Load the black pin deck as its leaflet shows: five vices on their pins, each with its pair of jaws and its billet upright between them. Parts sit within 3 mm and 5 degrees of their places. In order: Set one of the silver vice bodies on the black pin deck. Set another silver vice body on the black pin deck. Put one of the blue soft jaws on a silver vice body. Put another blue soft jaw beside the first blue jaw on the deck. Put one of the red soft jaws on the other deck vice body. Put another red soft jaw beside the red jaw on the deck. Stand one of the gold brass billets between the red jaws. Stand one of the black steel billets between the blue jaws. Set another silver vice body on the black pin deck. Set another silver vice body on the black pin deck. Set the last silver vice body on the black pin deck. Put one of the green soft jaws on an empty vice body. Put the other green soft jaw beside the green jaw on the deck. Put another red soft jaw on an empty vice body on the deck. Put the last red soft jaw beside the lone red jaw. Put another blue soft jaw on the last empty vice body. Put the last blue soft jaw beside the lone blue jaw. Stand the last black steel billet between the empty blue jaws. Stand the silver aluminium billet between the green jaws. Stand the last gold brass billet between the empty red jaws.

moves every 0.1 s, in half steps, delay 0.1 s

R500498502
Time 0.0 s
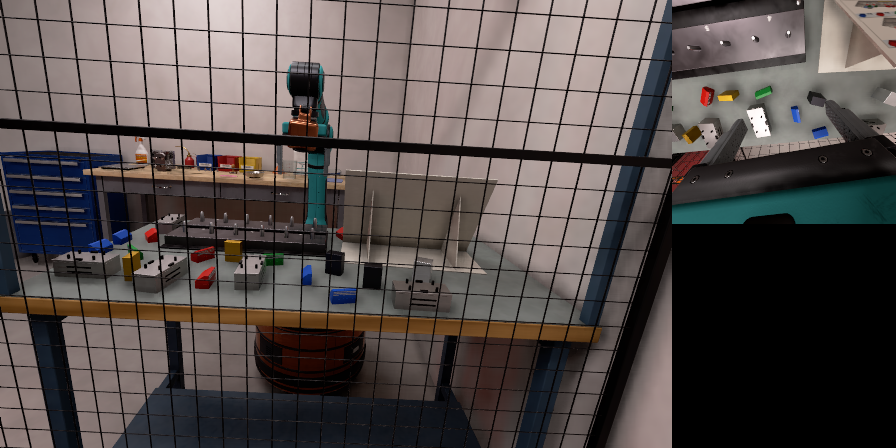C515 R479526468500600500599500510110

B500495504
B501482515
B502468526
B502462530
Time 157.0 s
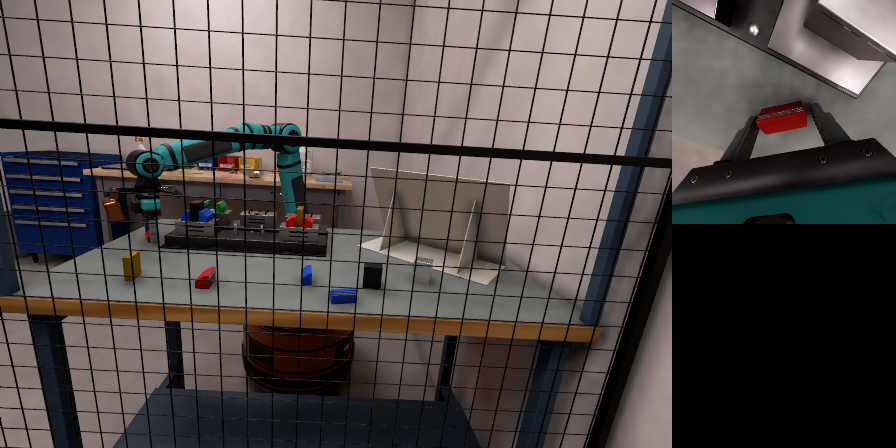C515 R357587498500600500562500421073

R500498503500500500460
R500496503500500500460
R502496501500500500460
R502496501500500500490
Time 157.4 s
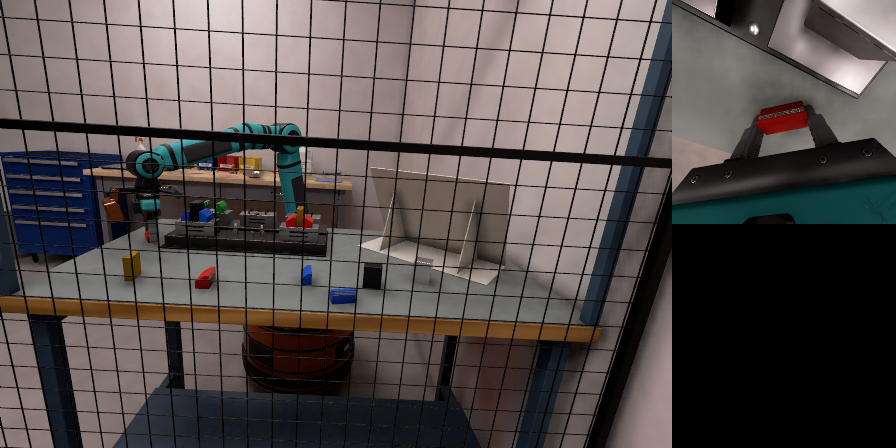C515 R357587498500600500562500421056

R502496501500500500490
R502496501500500500490
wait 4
R502484504
R502468504500502500500
R503438505500506500500
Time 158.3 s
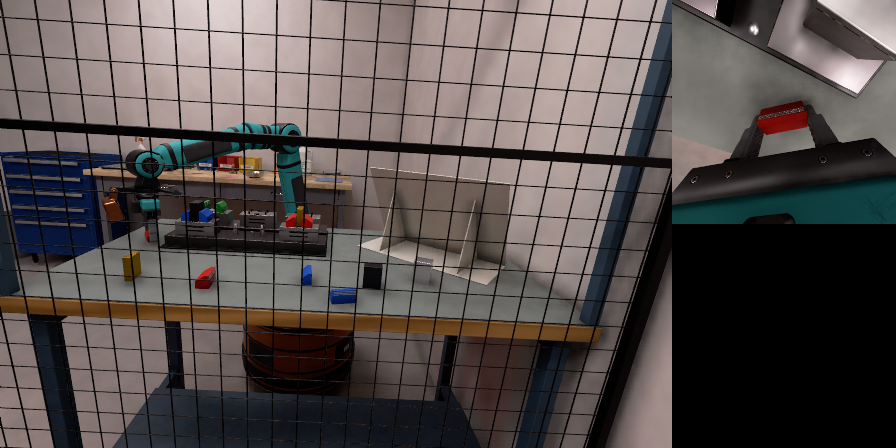C515 R357586498500600500562500421056

R508414506500510500500
R516394515500514500500
R528388526500518500500
R546394542500520500500
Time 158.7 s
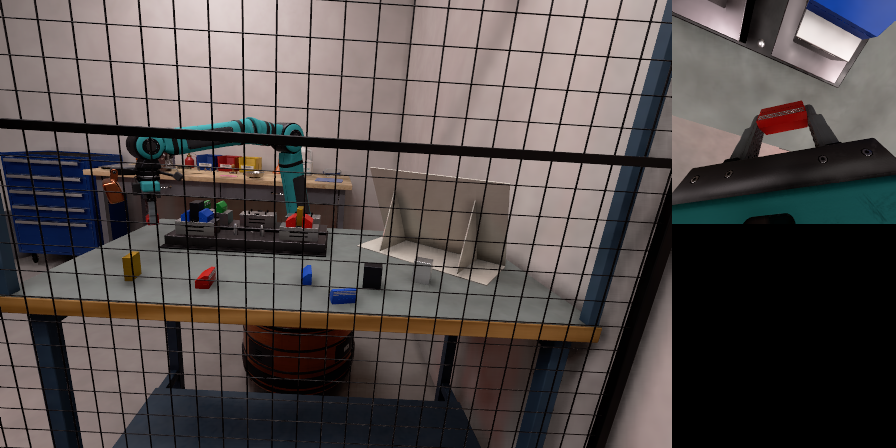C515 R359571499500600500556500417056

R562410555500522500500
R578436569500522500500
R587460577500524500500
R594476580500526500500
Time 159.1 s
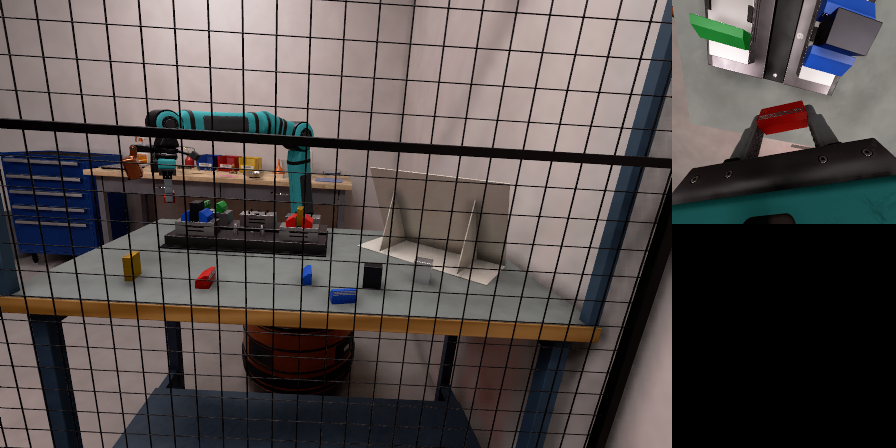C515 R373555511500600500542500409056

R597482576500526500500
R601482570500526500500
R606482564501526498500
R610482556501526498500
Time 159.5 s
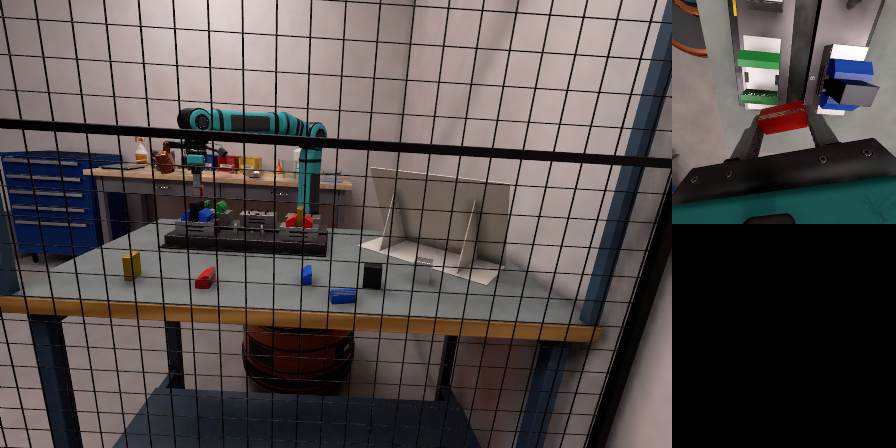C515 R388553523499600500528500404056

R617482544501524498500
R620484531500524500500
R623490519500522500500
R618508511500520498500
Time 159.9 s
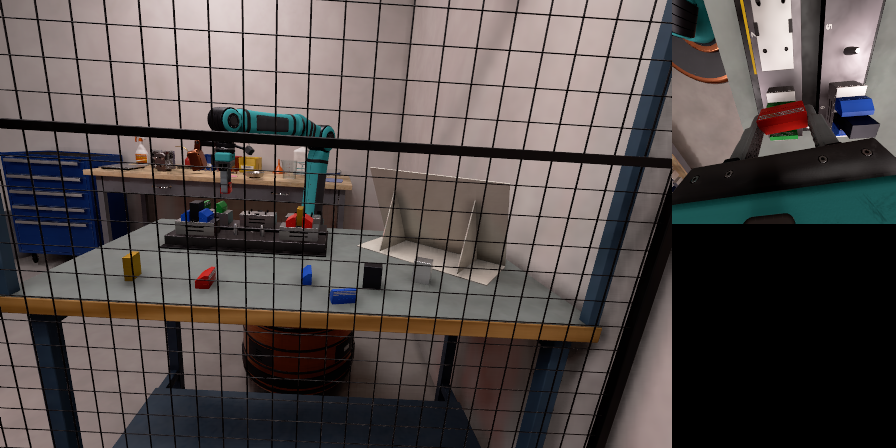C515 R410551530499600500512500401056

R608528506500518498500
R578548504500514498500
R546558502500512498500
R518552500
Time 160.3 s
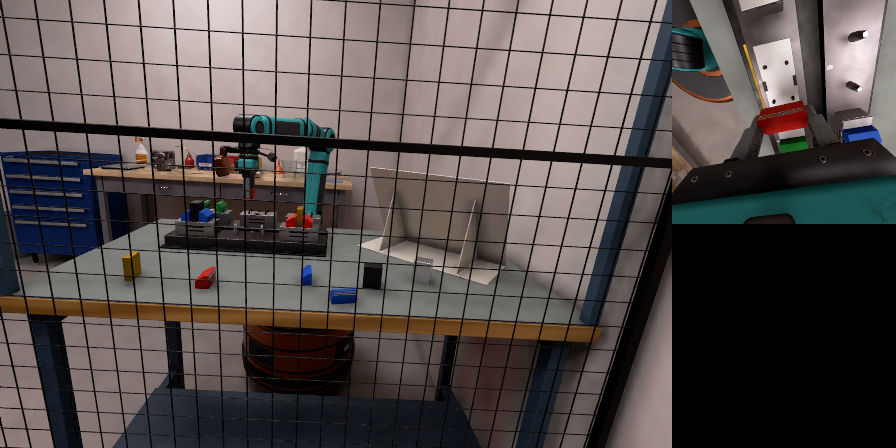C515 R427557531499600500501500400056

R506536500
R500516502
R500504502
hold
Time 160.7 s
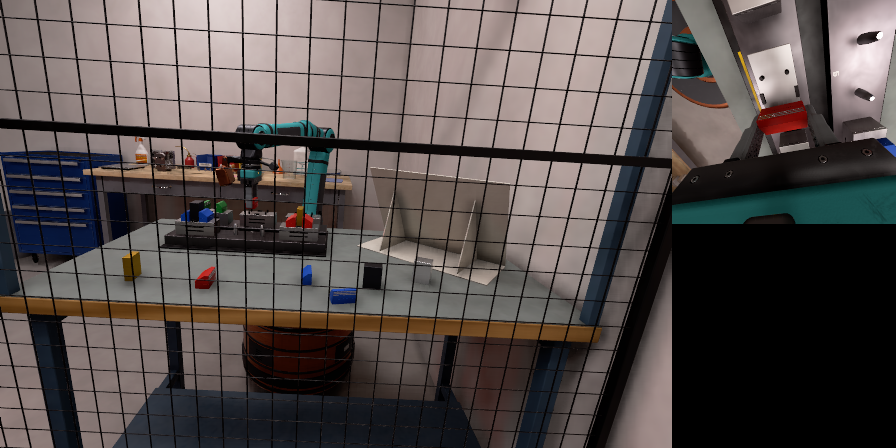C515 R429563531500600501499501400056

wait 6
R498498502
hold
hold
hold
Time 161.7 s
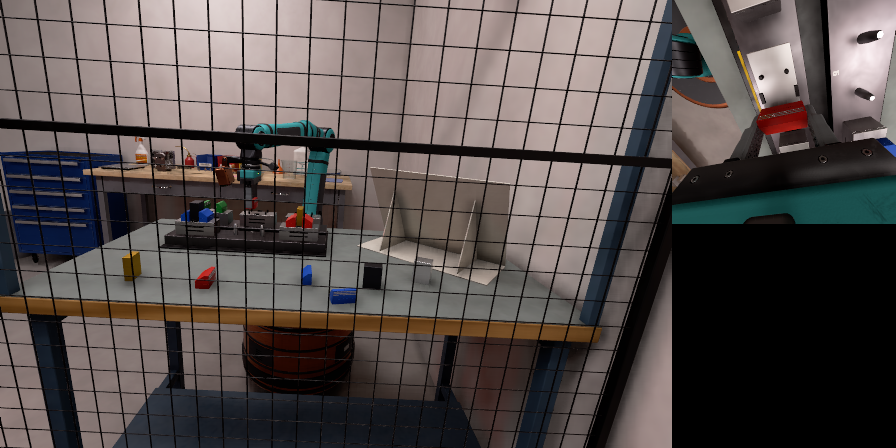C515 R428563531500600501499501400056

R500500502498500502500
R498504502
R498510504
R498516504500500502500
R500518502
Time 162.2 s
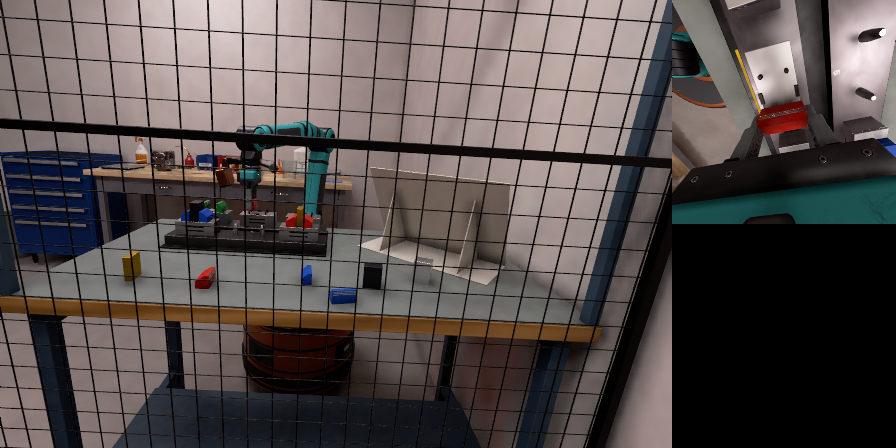C515 R428566531499600500499500400056

R500514502
R498510502
R496508502
hold
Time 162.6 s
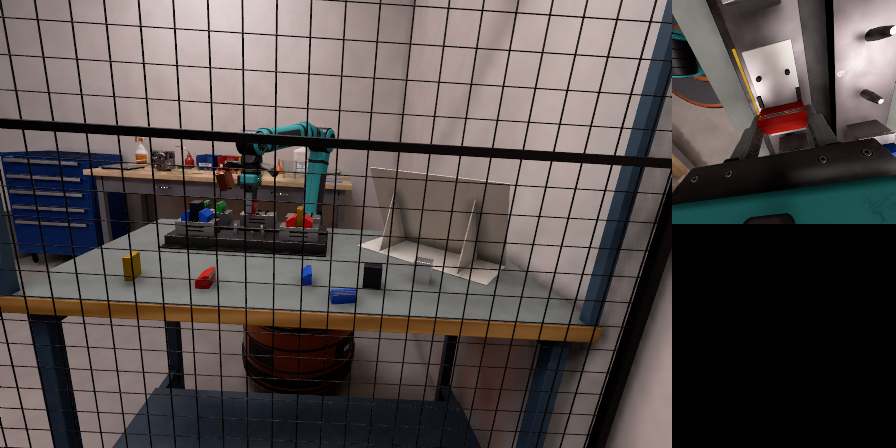C515 R428568531499600500499500400056

hold
hold
R500498502500500500500
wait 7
R500498502500500500514
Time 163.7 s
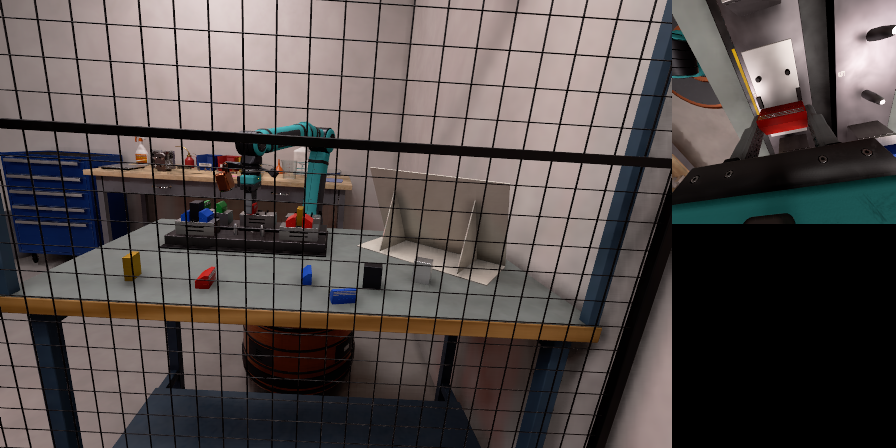C515 R428568531499600500499500400056

hold
hold
hold
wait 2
R498488502
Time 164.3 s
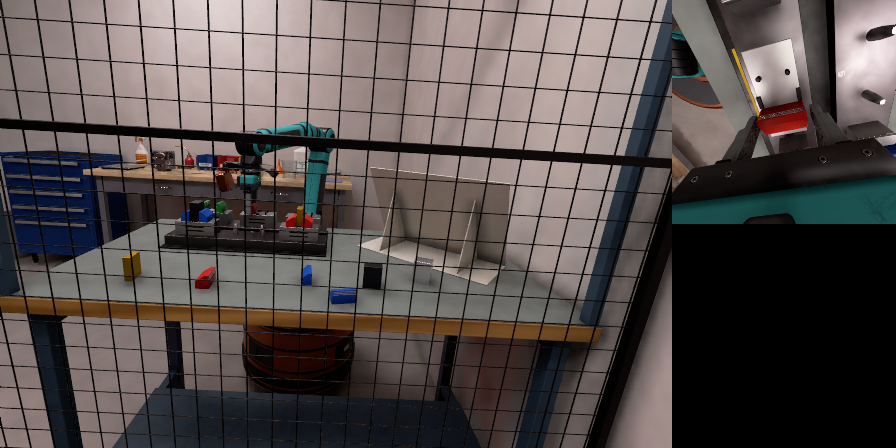C515 R428568531499600500499500400070

R498474502
R498452496
R498436484
R500438452
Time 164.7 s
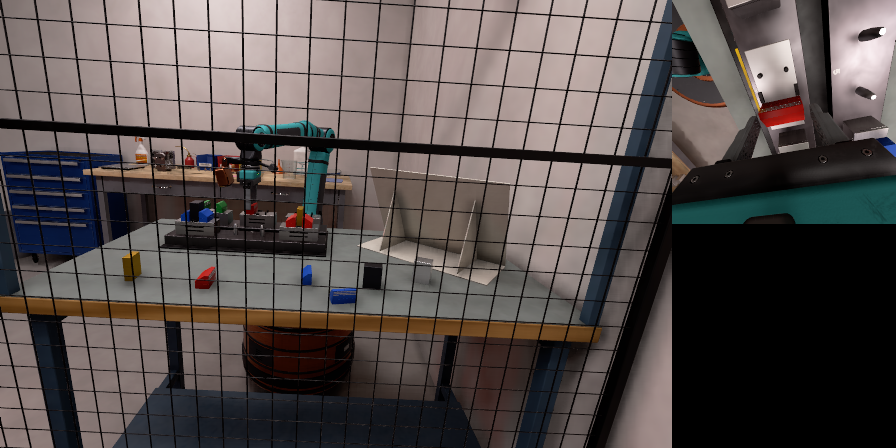C515 R428563531499600500499500400070

R500450418500498500503
R500472392
R498486382500498500500
R499498380
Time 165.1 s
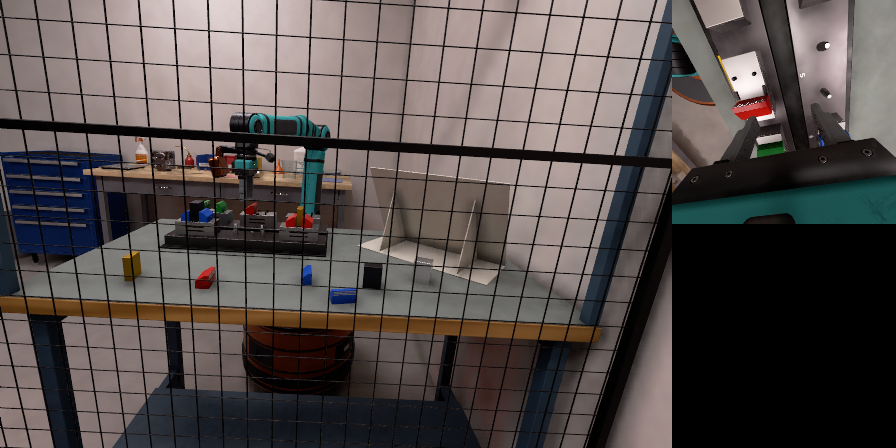C515 R428555515499600500500500400073

R499502380498498500500
R499504378
R499506378498496500500
R502506378
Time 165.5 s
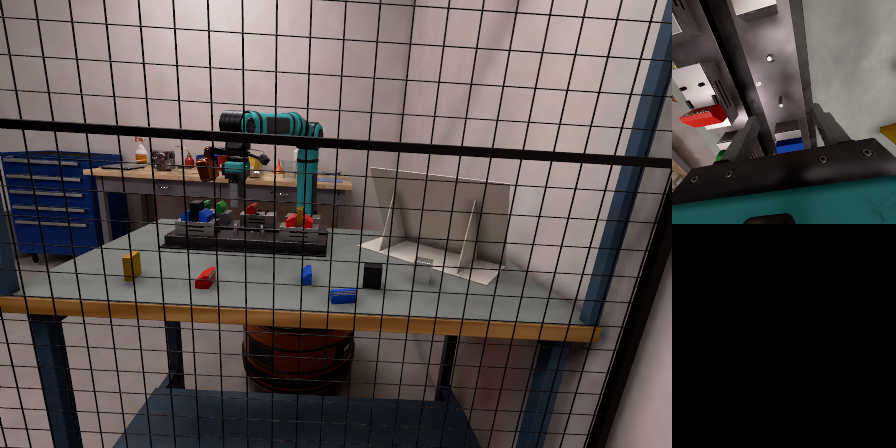C515 R427555492499600500501500400073

R502506378500496498500
R501504380
R500504380
R501506382498498500500
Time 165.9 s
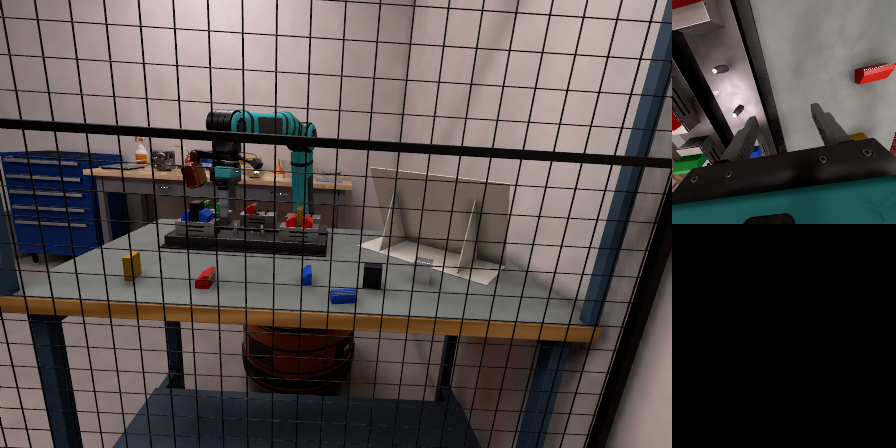C515 R427557469500600501503501400073

R503508380
R501512382498496500500
R502514382
R500518384
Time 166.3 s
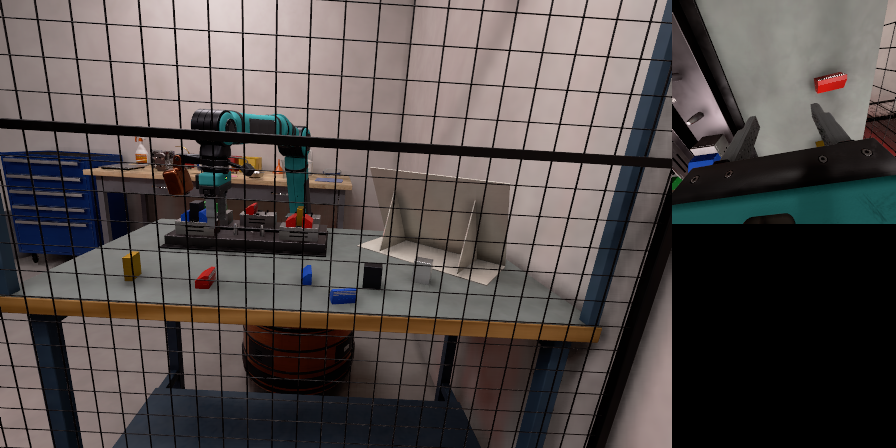C515 R427559447500600501505501400073

R502524390
R503536410498498500500
R504544436
R502538468
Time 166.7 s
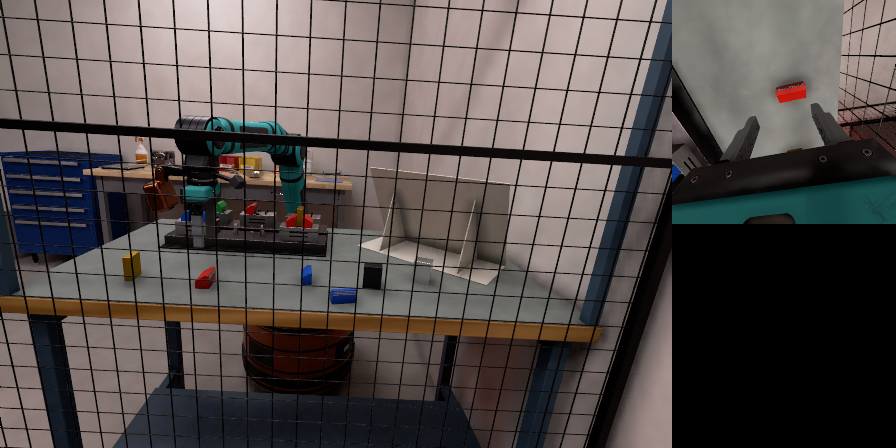C515 R427564428500600500506500400073

R501528488
R500514500
R500506502500500500500
hold
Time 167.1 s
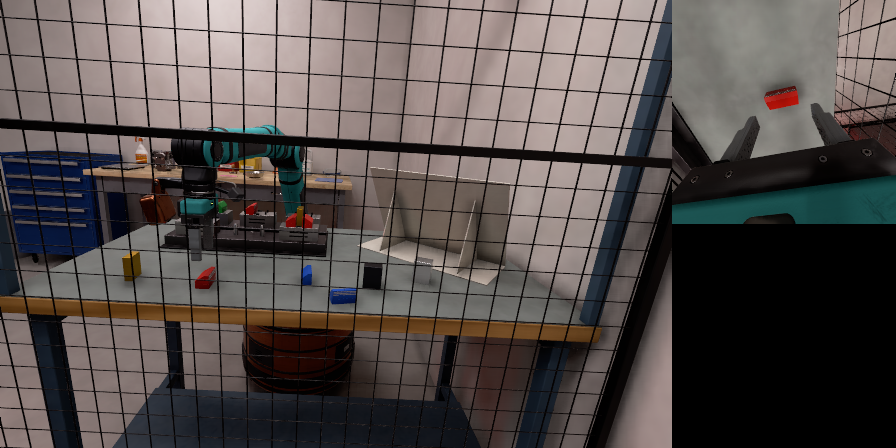C515 R427570425500600500506500400073

R502498502
hold
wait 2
R502508502
R504522504
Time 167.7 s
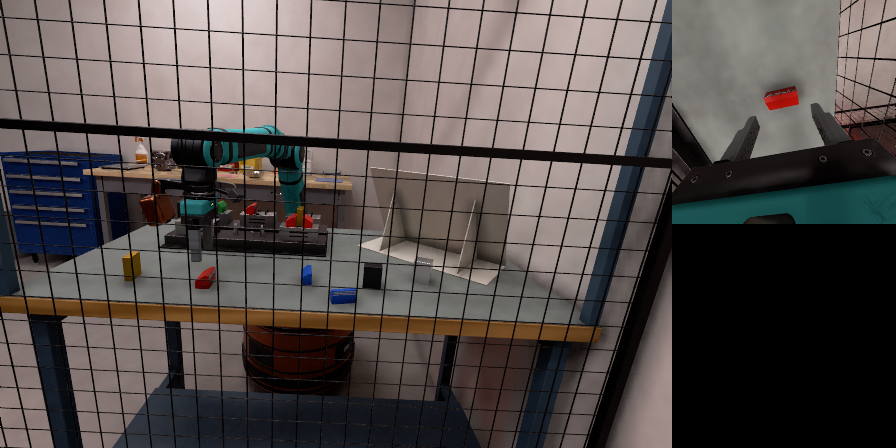C515 R427570425500600500506500400073

R504544506
R506560506500502500500
R504564504
R504556504
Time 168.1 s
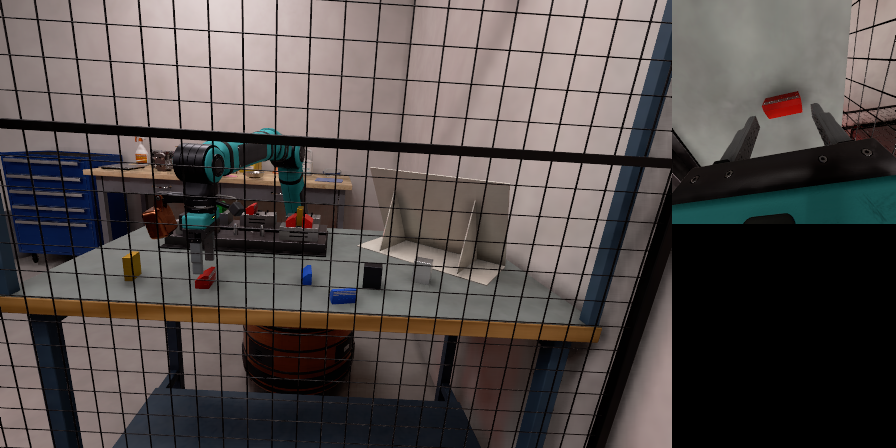C515 R428579425500600500506500400073

R502540504
R502524504
R502510502
hold
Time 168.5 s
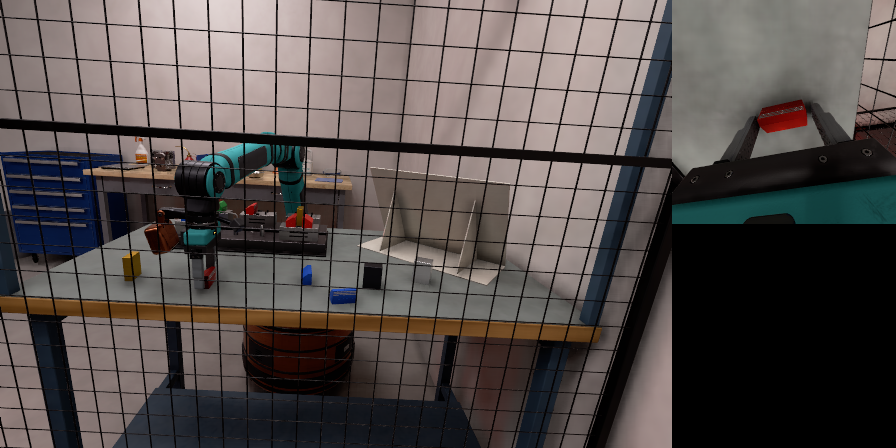C515 R428587425500600500506500400073

hold
R502496502500500500460
R500496502500500500460
R500496502500500500460
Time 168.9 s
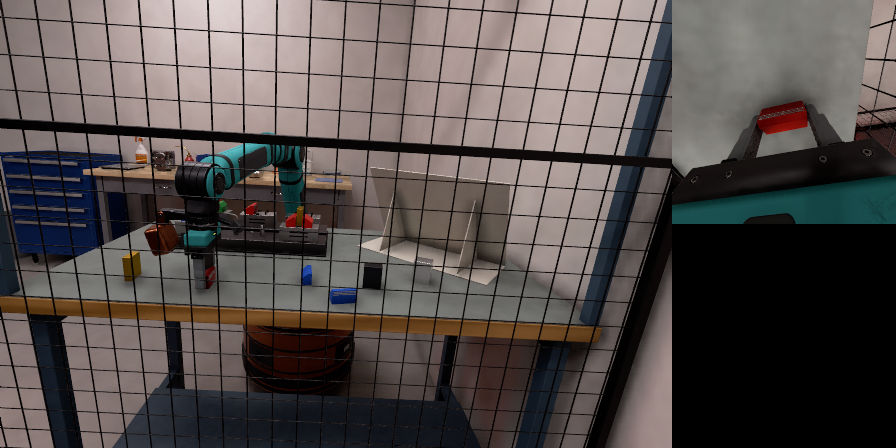C515 R428587425500600500506500400056

R500498502500500500490
R502498502498500500490
R502498502500500500490
hold
R502498502500500500500
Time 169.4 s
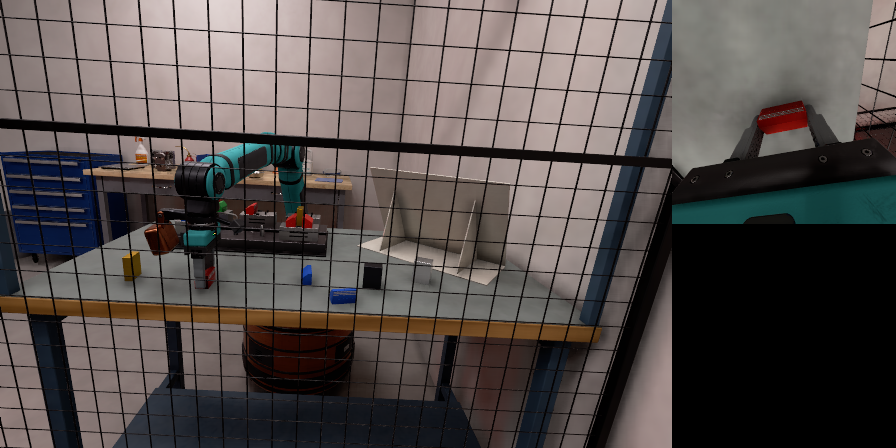C515 R428587425500600500506500400056

hold
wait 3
R502484502500498500500
R504468506500494500500
R506444526498476500500
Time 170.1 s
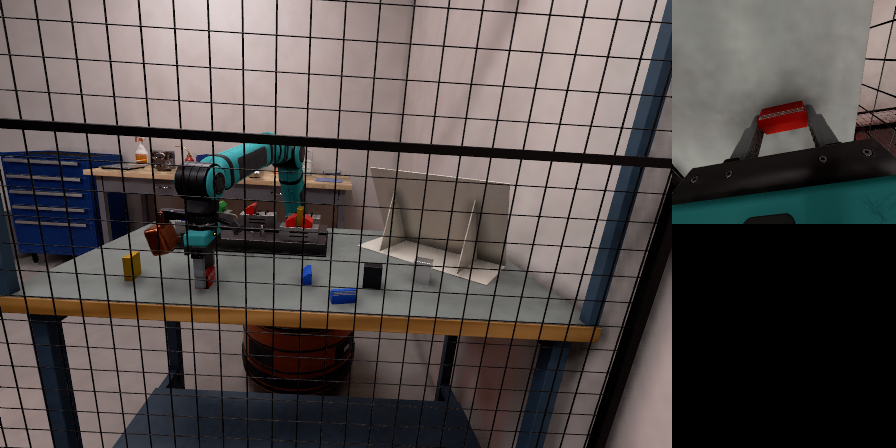C515 R428587425500600500506500400056

R508428553498458500500
R511424582498438500500
R512434602500426500500
R512448609500418500500
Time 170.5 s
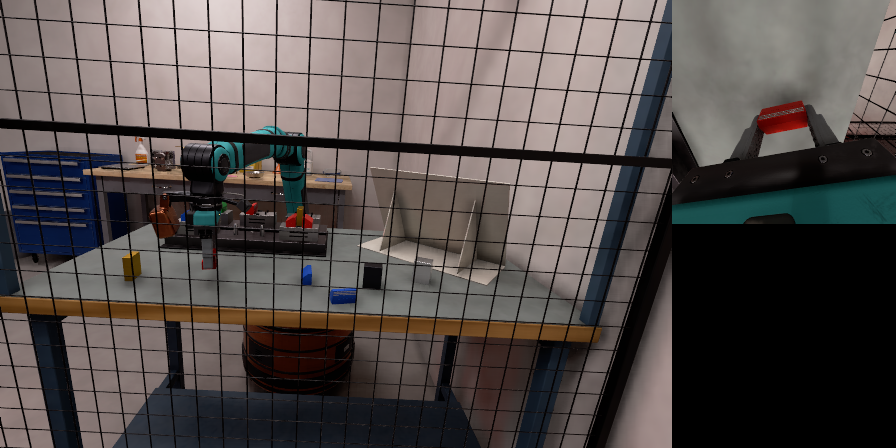C515 R429576433500600500529499404056

R512458609500416500500
R512466605502414501500
R513468602502414501500
R515470600500414500500
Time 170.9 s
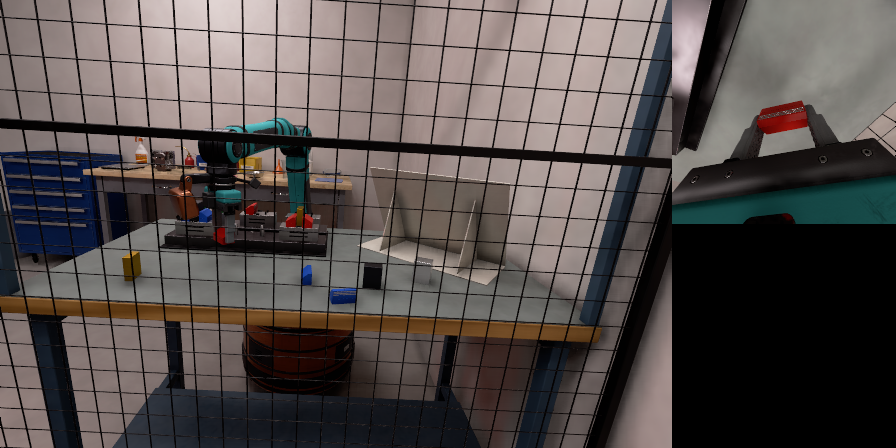C515 R431568453500600500574500433056

R513472598500416500500
R513474596500416500500
R512474595500416500500
R513474595500414500500
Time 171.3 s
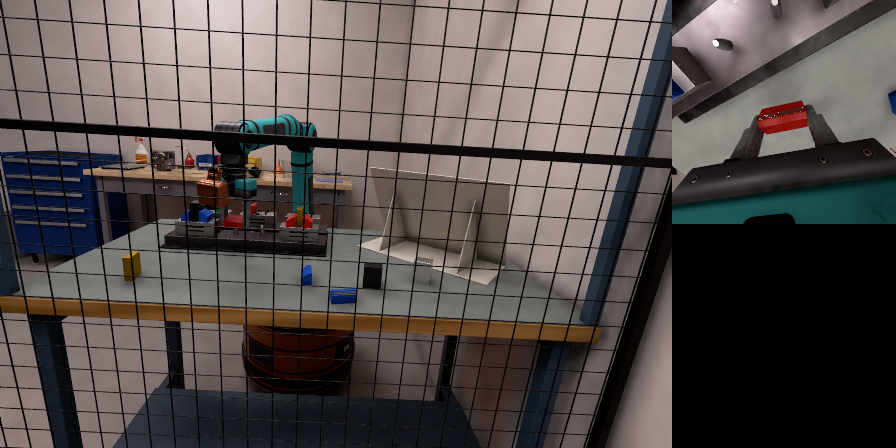C515 R433563471500600500598500481056

R512474596500414500500
R513472596502414500500
R514472598502416500500
R514472600500416500500
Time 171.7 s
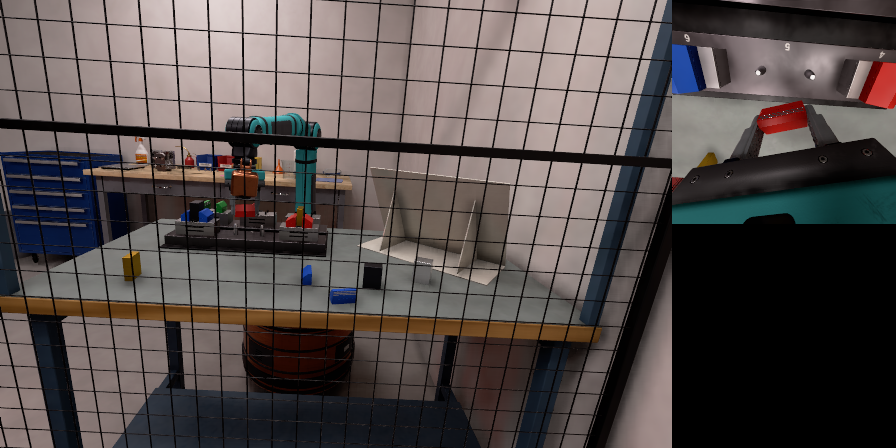C515 R436559488500600499593500536056

R513472604500416500500
R514474608501414498500
R513480612503416500500
R514490618502418499500
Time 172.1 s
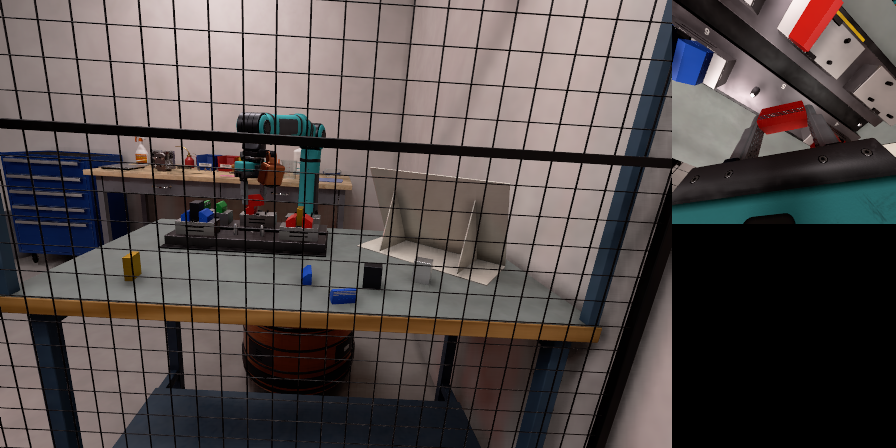C515 R438555507500600499561501579056

R515504617500422500500
R513526596500432500500
R509544568502448501500
R503546534502470500500
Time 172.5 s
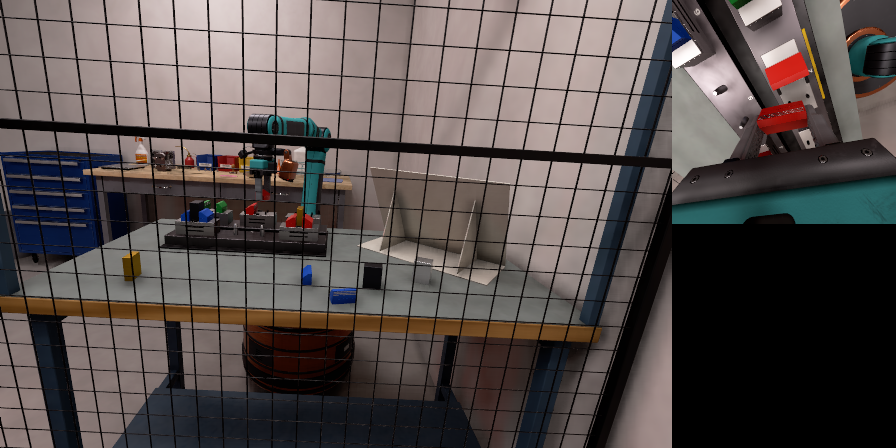C515 R440556528500600499515501599056

R501536514502486500500
R500518504
R500506504
hold
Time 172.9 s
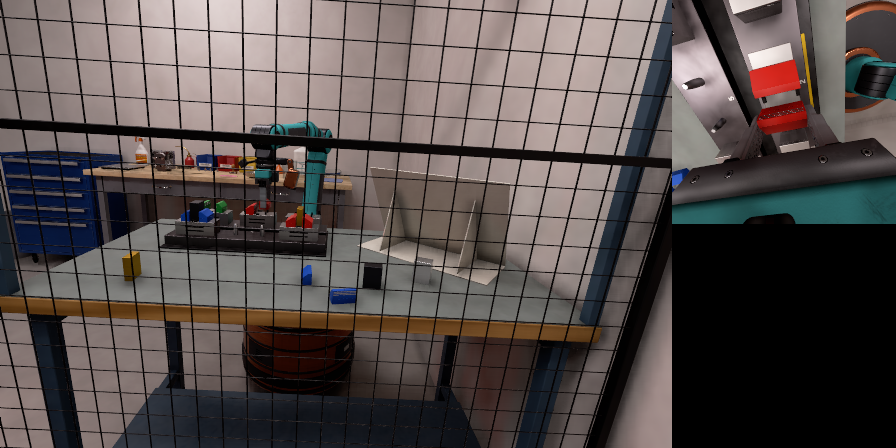C515 R441563532500600501501499600056

hold
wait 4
R500500500498500500500
R500504500
R500512500
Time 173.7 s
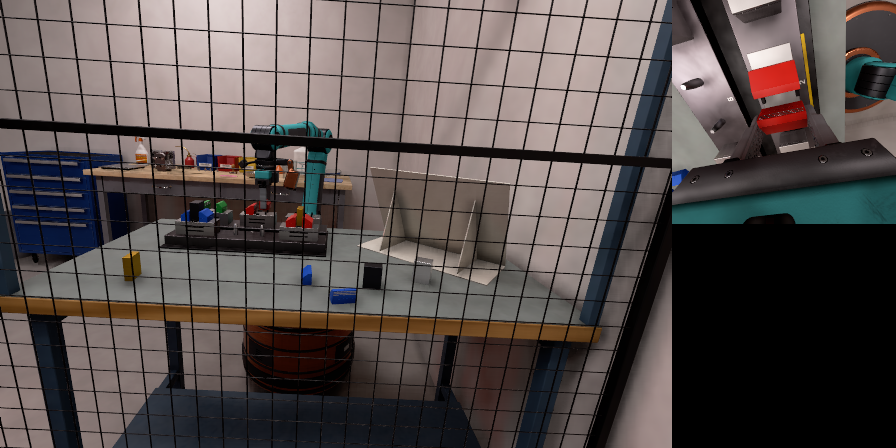C515 R441563532500600500501500600056

R500516502
R502516502
R502514502
R502510502
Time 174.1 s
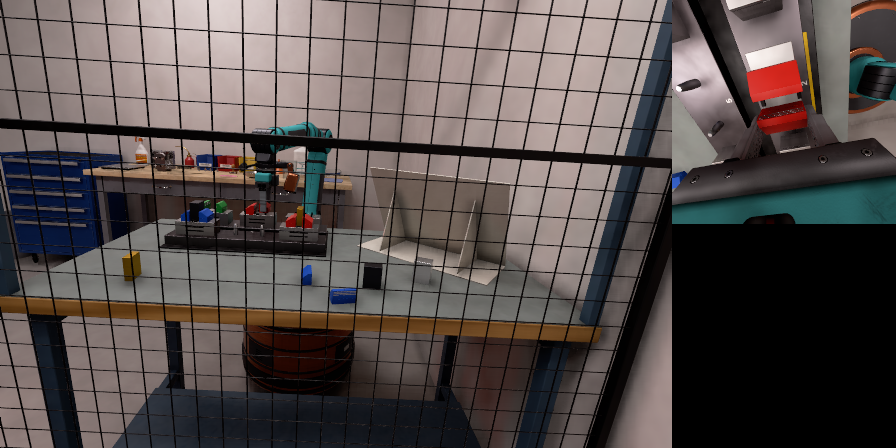C515 R441566532500600500501500600056

R502508502
hold
hold
R502500502500500498515
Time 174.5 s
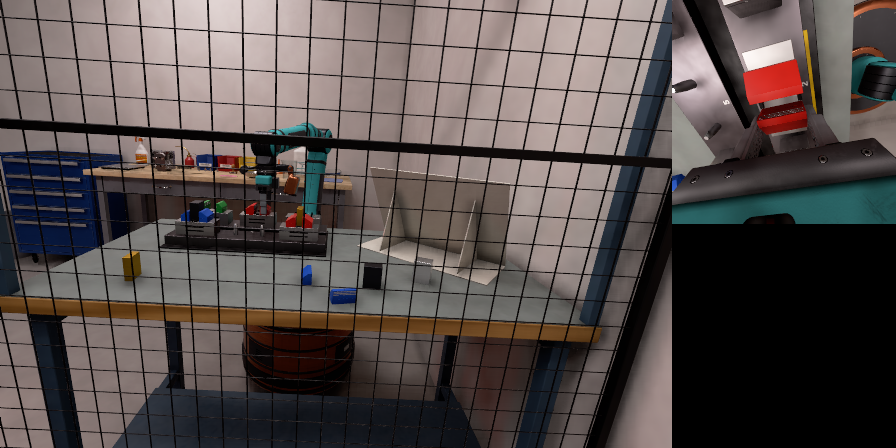C515 R441568532500600500501500600056

R502500502500500498514
hold
R500498502
hold
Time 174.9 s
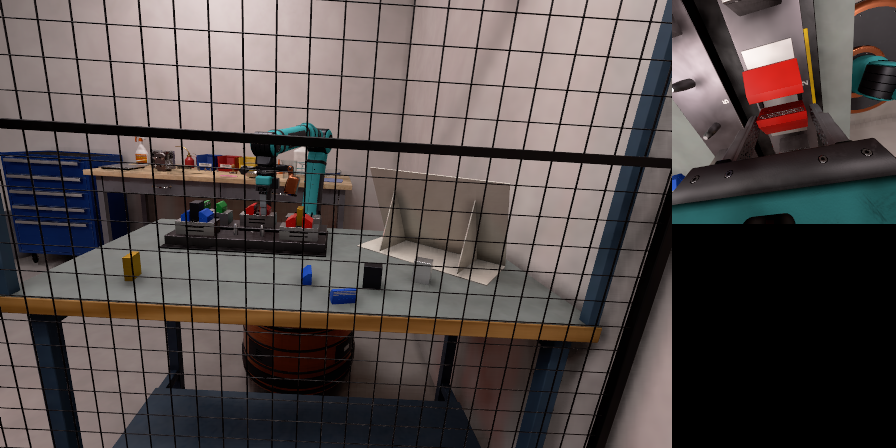C515 R441568532501600500501500600070

hold
R500486502
R500470500
R502448496
R506432486
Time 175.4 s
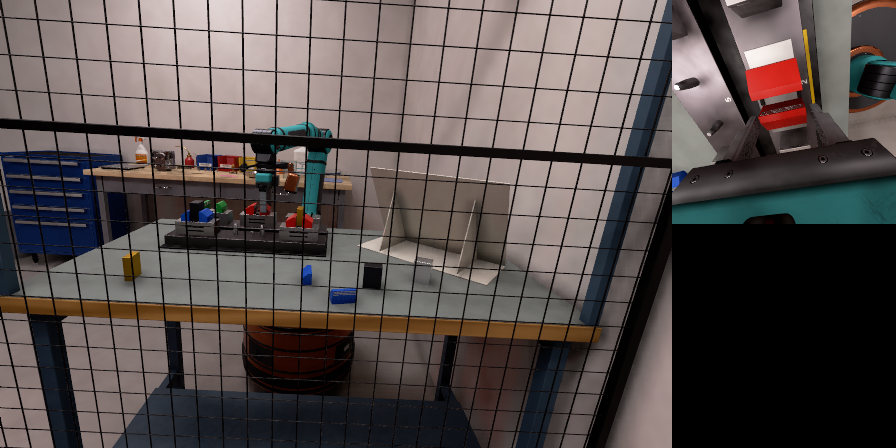C515 R441564531501600500501500600070

R516434456500498502500
R526448426500498500503
R534472398500498500500
R538488388500498500500
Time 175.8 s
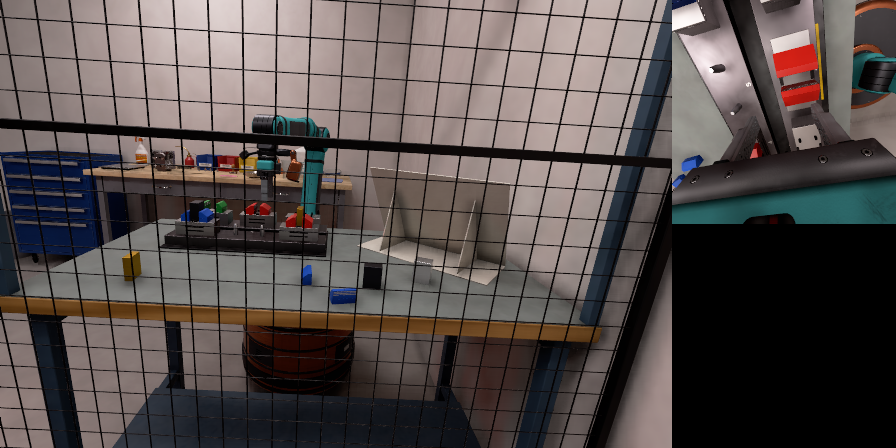C515 R445554522500600500500500600073

R541498386500496500500
R541504388
R544506389498496498500
R544506387498496500500
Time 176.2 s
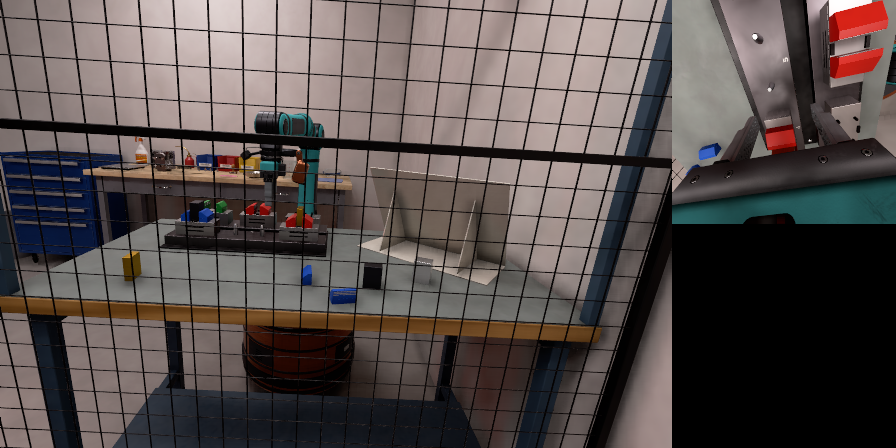C515 R452554501500600500498500600073

R547506387498496500500
R548506390500496500500
R550508390
R553508390498496498500
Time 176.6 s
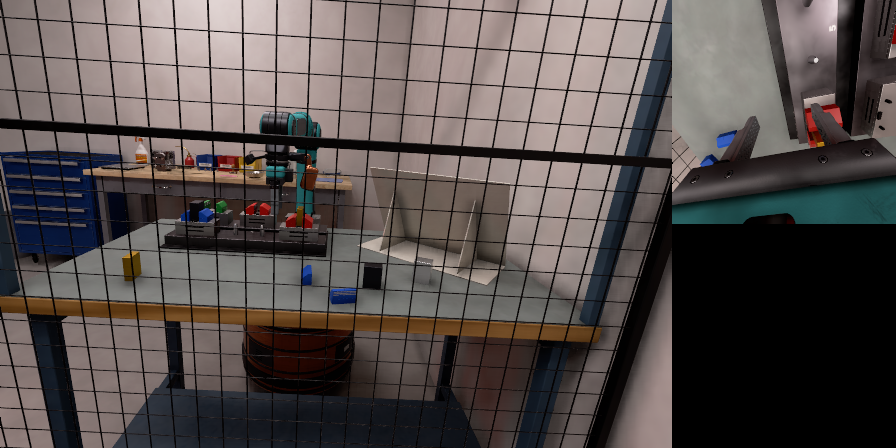C515 R460555480500600501496499600073

R556508391498496500500
R556508393498496500500
R561510396
R563514398498496500500
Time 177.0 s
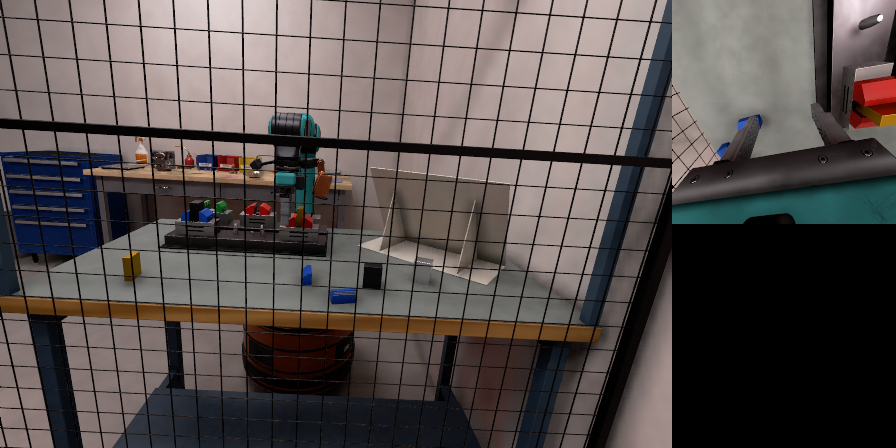C515 R470557459500600500494500600073

R565520402
R563528411
R550540430500498498500
R536548453
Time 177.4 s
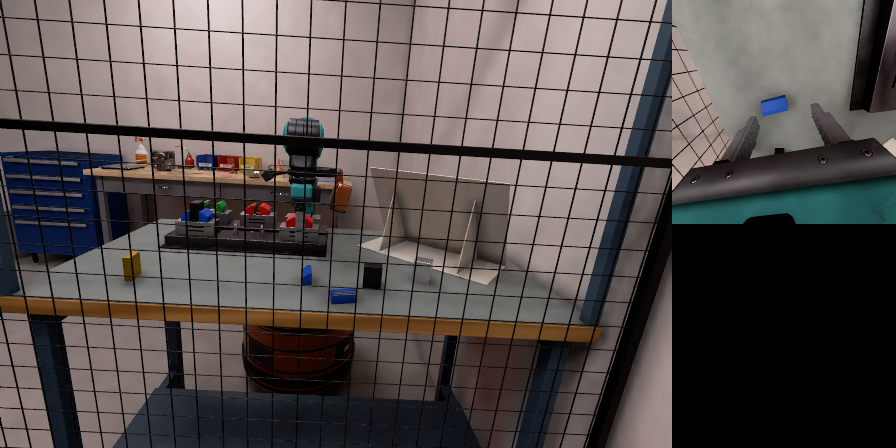C515 R482562441500600500492500600073

R518544477
R507532493
R502514500
R500504502
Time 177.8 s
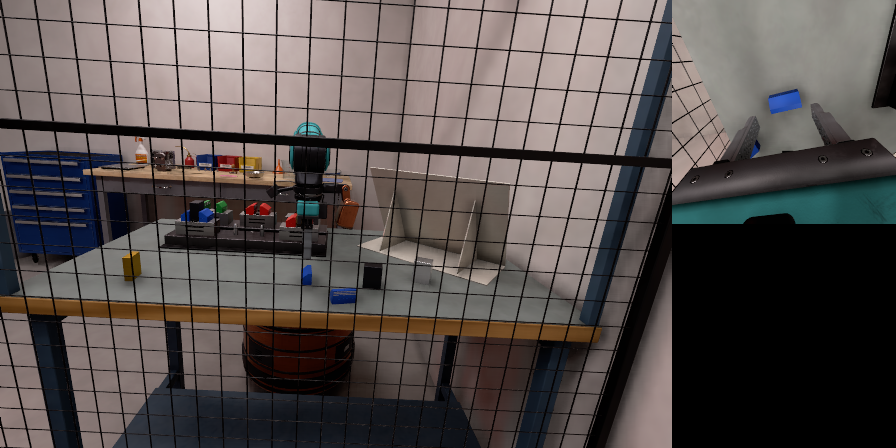C515 R485570436500600500491500600073

hold
hold
hold
R502508502
R502522504500498500500
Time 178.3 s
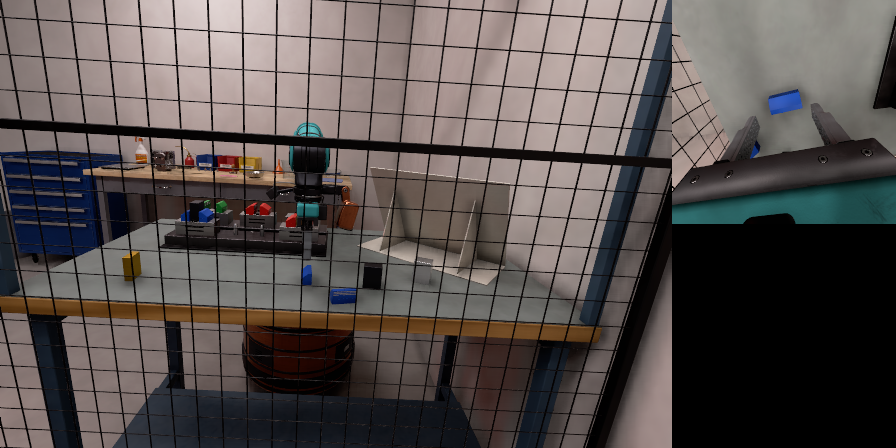C515 R485570436500600500491500600073

R504544504
R503560506
R504564504
R504556504
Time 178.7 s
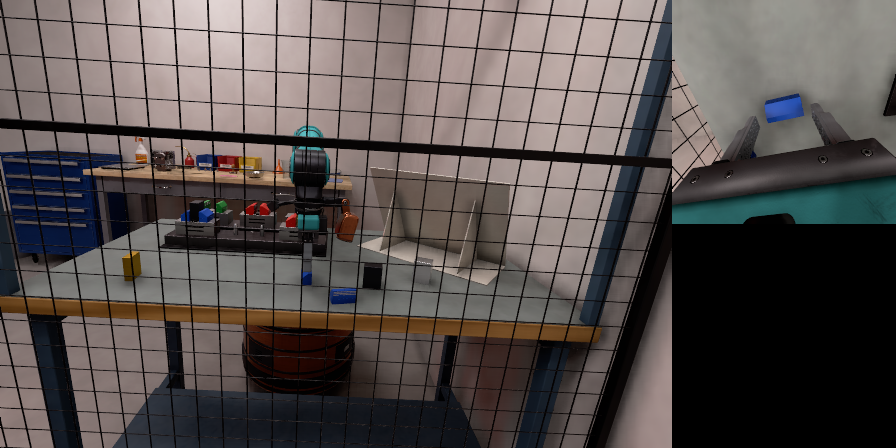C515 R486579437500600500490500600073

R502540502
R500524502
R500512502
hold
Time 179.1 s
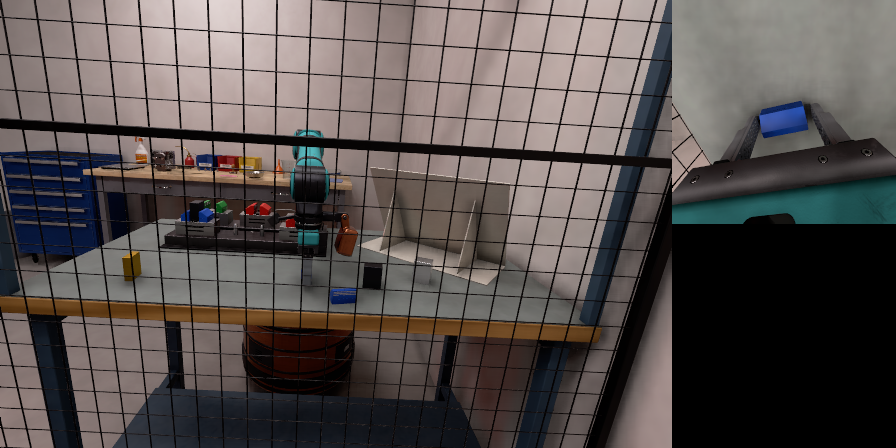C515 R486587437500600500490500600073

hold
R500496502498500500460
R500496502500500500460
R500496502500500500460
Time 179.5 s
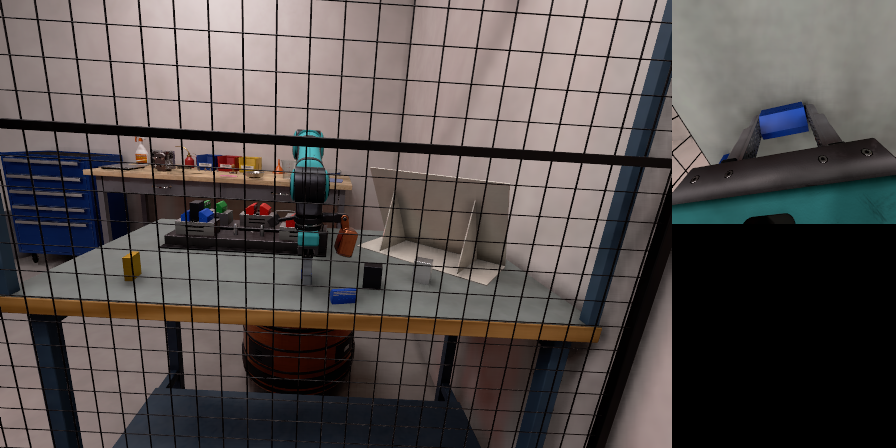C515 R486587437500600500490500600056

R500498502500500502490
R500496502500500502490
R502496502500500500490
hold
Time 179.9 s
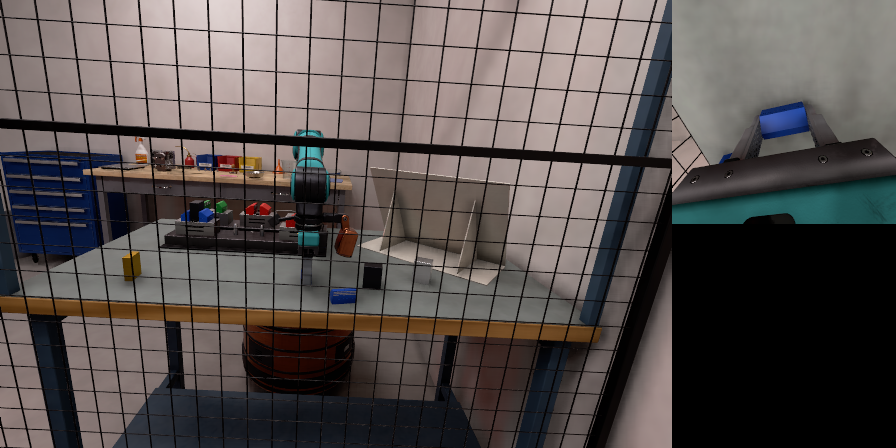C515 R486587437500600500490500600056

hold
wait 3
R500484502
R500466502
R497434506
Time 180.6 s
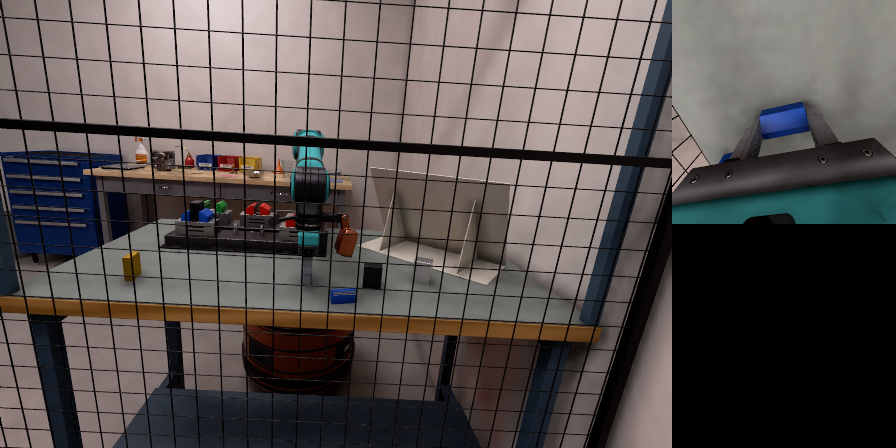C515 R486587437500600500490500600056

R497408512
R496388524500502500500
R492382537
R488388559500504500500
